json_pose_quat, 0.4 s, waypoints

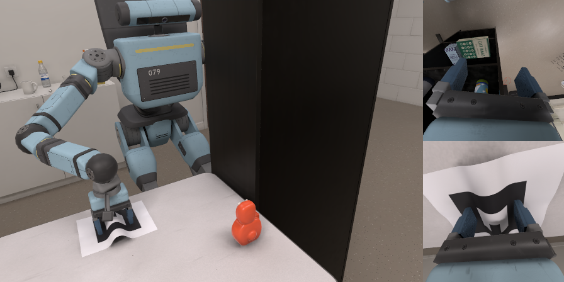R 665 -439 13, 0 0 -100, -7 -100 0, 73. L 420 490 401, 0 0 -100, 27 96 0, 94. Camera 1385 -536 542, -79 47 -41, 53 85 -5
{"right": {"position": [0.665, -0.439, 0.013], "rotation": [0.000, -0.999, 0.033, -0.001], "gripper": 0.073}, "left": {"position": [0.420, 0.490, 0.401], "rotation": [0.001, -0.134, -0.991, -0.002], "gripper": 0.094}}

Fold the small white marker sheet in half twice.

{"right": {"position": [0.665, -0.439, 0.018], "rotation": [0.000, -0.999, 0.037, 0.001], "gripper": 0.062}, "left": {"rotation": [-0.001, -0.128, -0.992, -0.003]}}
